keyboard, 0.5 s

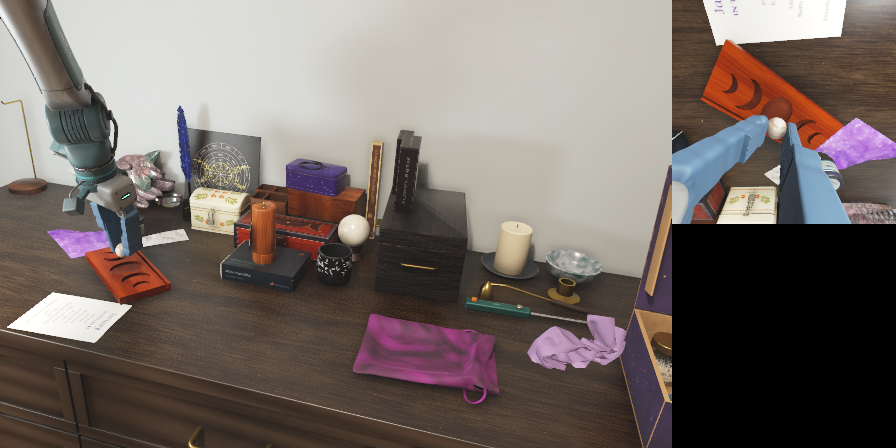R -367 449 869, 6 97 23, -85 -7 52, 21. Camera 1286, 2 41 91, 100 -5 0

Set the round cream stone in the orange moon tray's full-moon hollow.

> f27 s2 q1 x4
